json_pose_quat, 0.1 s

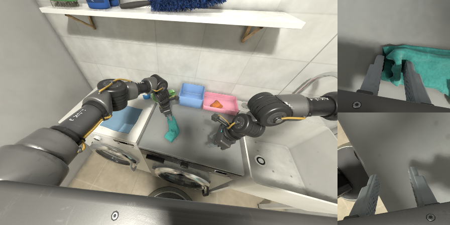R 397 -181 426, 15 31 -94, 90 -43 0, 44. L 613 38 317, -4 -28 -96, -96 -25 12, 30. Base. Head 5 50. Camera 127 7 948, 64 6 -77, 9 -100 0
{"right": {"position": [0.397, -0.181, 0.426], "rotation": [0.092, -0.832, -0.527, -0.146], "gripper": 0.044}, "left": {"position": [0.613, 0.038, 0.317], "rotation": [0.125, 0.787, -0.601, 0.067], "gripper": 0.030}, "base": [0.000, 0.000, 0.000], "head": [0.089, 0.871]}

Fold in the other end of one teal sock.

{"left": {"position": [0.610, 0.037, 0.316], "rotation": [0.127, 0.786, -0.601, 0.069], "gripper": 0.028}}
